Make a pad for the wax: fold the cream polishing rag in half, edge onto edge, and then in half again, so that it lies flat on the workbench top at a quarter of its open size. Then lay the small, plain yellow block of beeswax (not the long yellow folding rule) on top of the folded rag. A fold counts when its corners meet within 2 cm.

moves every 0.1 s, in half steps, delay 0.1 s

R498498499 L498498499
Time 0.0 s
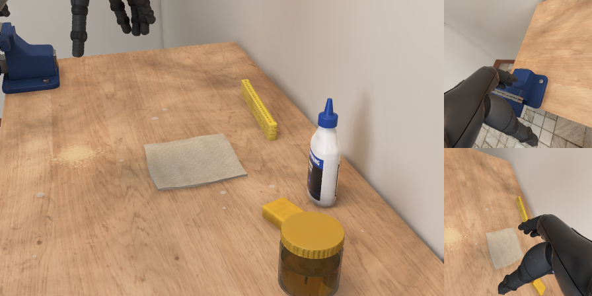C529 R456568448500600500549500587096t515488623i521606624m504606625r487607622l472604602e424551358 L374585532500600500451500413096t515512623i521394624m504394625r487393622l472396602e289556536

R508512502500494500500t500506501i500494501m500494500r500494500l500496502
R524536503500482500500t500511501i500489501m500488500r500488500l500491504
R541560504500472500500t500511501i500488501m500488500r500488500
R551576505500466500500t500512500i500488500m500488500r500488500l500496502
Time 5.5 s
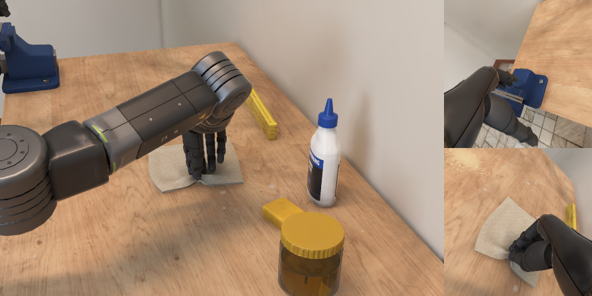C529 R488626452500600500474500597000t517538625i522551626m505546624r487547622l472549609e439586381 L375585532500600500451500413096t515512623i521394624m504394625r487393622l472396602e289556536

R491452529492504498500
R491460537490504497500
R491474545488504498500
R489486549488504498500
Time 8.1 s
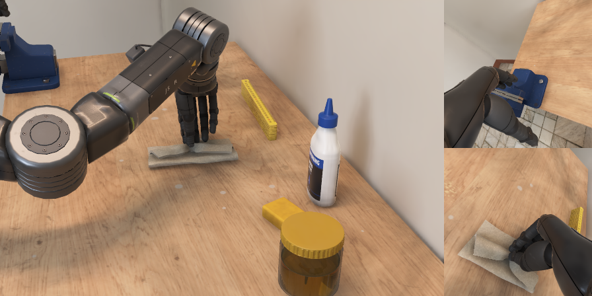C529 R485625475504598480482521596000t517538625i522551626m505546625r487547622l472549609e442592406 L374585532500600500451500413096t515512623i521394624m504394625r487393622l472396602e289556536

hold
R498498499i496474486
hold
hold
hold
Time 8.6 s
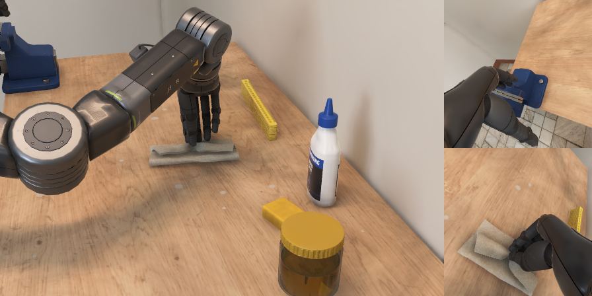C529 R485625476504598480481521596000t516539625i522552626m505546625r487547622l472549609e442592407 L374585532500600500451500413096t515512623i521394624m504394625r487393622l472396602e289556536

hold
Rt506533479
hold
hold
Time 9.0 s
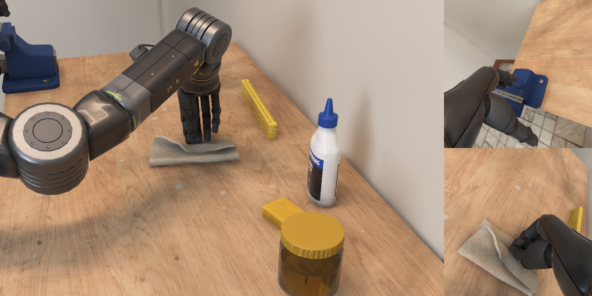C529 R485625476504598480481521596000t515548622i522551626m505543623r487547622l472549609e442592407 L374585532500600500451500413096t515512623i521394624m504394625r487393622l472396602e289556536

hold
hold
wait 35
R498484499506500500500t505531481i496476488m500493495
R501470498514500502500t503517490i498487494m500504499r499508501l498507501
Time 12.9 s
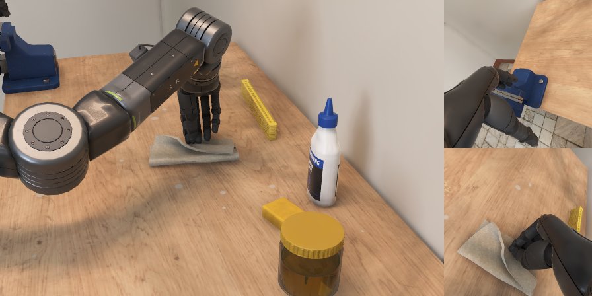C529 R485625476504598481481520596000t515548622i522551626m505543623r487547622l472549609e442592407 L374585532500600500451500413096t515512623i521394624m504394625r487393622l472396602e289556536

R505464489522500504500t501491500i499509500m499522503r499521502l497520502
R510472480525500506500t500470503i499522500m499529503r499528500l500527500
R514484473522500504500t499468504i499522500m499530503r501520499
R516492474518500503500t499475502i499519499m500517500r501509498
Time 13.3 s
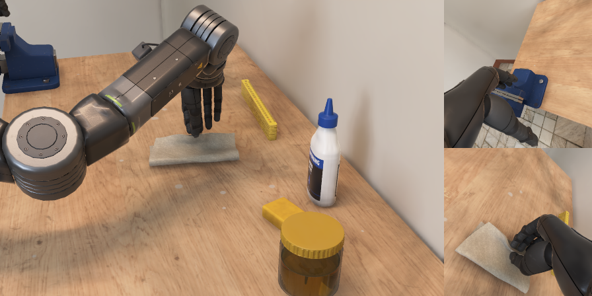C529 R487620474501600494481506598021t516531624i522566626m504567626r486571623l471572611e442592403 L374585532500600500451500413096t515512623i521394624m504394625r487393622l472396602e289556536

R510496482m500508499r501506499l501507499
hold
R496496499502500501500t500499500
hold
